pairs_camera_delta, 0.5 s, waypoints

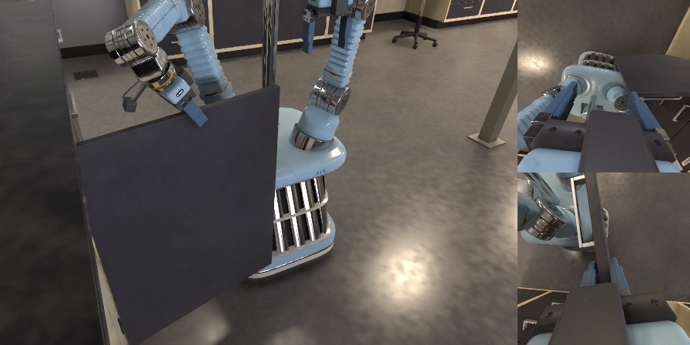R -145 -130 873, 41 50 76, 62 46 -64, 25. L 164 -313 920, -1 81 58, -90 24 -36, 94. Camera 1203, 1 -82 -58

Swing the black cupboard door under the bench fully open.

R: position x=-3 y=-5 z=+7 rotation rx=+0.3 ry=-0.4 rz=-0.4 grip=-5 | L: position x=+0 y=+0 z=+1 rotation rx=-0.1 ry=+0.0 rz=+0.0
